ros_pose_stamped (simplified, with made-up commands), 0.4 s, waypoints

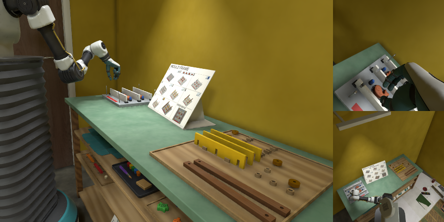R 510 -374 926, 1 -2 -100, 77 -64 2, 17, tips 15 31 124, 24 63 125, 6 63 125, -10 40 66, -21 39 60. Base. Camera -953 -761 1126, 96 1 -27, 2 -100 5
pose: {position: {x: 0.5099, y: -0.3743, z: 0.9256}, orientation: {x: 0.904, y: 0.426, z: -0.001, w: 0.013}}
gripper: {position: 0.0172}
thumb: {thumb_x: 0.0152, thumb_y: 0.0306, thumb_z: 0.1242}
index: {index_x: 0.0237, index_y: 0.0625, index_z: 0.1252}
middle: {middle_x: 0.0064, middle_y: 0.0630, middle_z: 0.1253}
ring: {ring_x: -0.0097, ring_y: 0.0401, ring_z: 0.0660}
little: {little_x: -0.0212, little_y: 0.0390, little_z: 0.0599}
base: {forward: 0.0000, left: 0.0000, turn_left: 0.000}

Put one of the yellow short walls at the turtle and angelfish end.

pose: {position: {x: 0.5105, y: -0.3724, z: 0.9263}, orientation: {x: 0.904, y: 0.426, z: -0.001, w: 0.014}}
gripper: {position: 0.0175}
thumb: {thumb_x: 0.0154, thumb_y: 0.0310, thumb_z: 0.1243}
middle: {middle_x: 0.0065, middle_y: 0.0628, middle_z: 0.1255}
ring: {ring_x: -0.0097, ring_y: 0.0401, ring_z: 0.0655}
little: {little_x: -0.0205, little_y: 0.0393, little_z: 0.0591}
base: {forward: -0.0078, left: -0.0098, turn_left: -0.020}
